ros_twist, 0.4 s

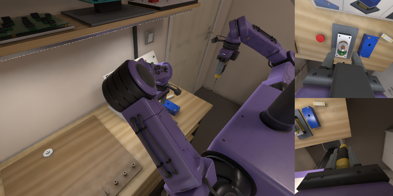R 319 -319 1140, 0 0 -100, 2 -100 0, 30. L 449 -6 993, 0 -1 -100, 10 -99 1, 53. Base. Camera 108 388 1523, 54 -49 -68, -67 -75 1

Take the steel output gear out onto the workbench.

right_twist: {linear: {x: 0.000, y: 0.000, z: 0.000}, angular: {x: 0.00, y: 0.00, z: 0.00}}
right_gripper: {position: 0.020}
left_twist: {linear: {x: 0.000, y: 0.000, z: 0.000}, angular: {x: 0.00, y: 0.00, z: 0.00}}
left_gripper: {position: 0.053}
cmd_vel: {linear: {x: 0.000, y: 0.000}, angular: {z: 0.000}}
